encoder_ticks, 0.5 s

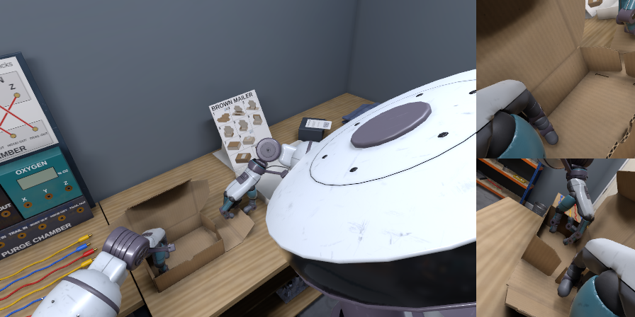R joints 66 47 -41 100 95 -72 -51, 672 -169 42, 1 16 -99, 10 98 16, 22, tips 24 29 131, 25 87 135, 8 54 93. L joints 74 50 -60 117 47 -65 38, 669 111 23, -3 -7 -100, -90 43 0, 20, tips 21 -30 153, 22 -87 155, 9 -54 93. Torso joints 454. Base. Camera 16 202 808, 70 -42 -57, -56 -82 -9
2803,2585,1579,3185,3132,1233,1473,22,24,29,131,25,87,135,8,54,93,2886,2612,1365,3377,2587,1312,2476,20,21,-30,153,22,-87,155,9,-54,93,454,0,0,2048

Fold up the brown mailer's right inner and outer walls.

2785,2559,1603,3181,3192,1280,1448,13,24,37,132,25,87,135,8,54,93,2869,2609,1358,3366,2566,1334,2478,5,26,-34,154,22,-84,155,9,-54,93,452,0,0,2048
